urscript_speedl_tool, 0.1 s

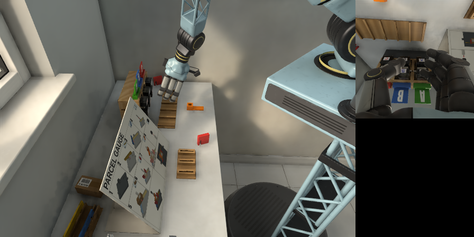R -52 645 908, -37 93 2, -5 0 -100, 49, tips 0 -37 176, 30 37 178, 0 35 178, -30 26 175. Base. Camera 840, 0 67 74, 100 0 0

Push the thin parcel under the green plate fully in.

speedl(in_tool([0.026, -0.051, -0.035, -0.03, -0.17, 0.02]), a=5)
rq_move(136)
set_thumb([0.000, -0.034, 0.000])
set_index([0.000, 0.035, 0.001])
set_middle([0.000, 0.038, 0.000])
set_ring([0.000, 0.038, 0.001])
set_base([0.000, 0.000, 0.00])
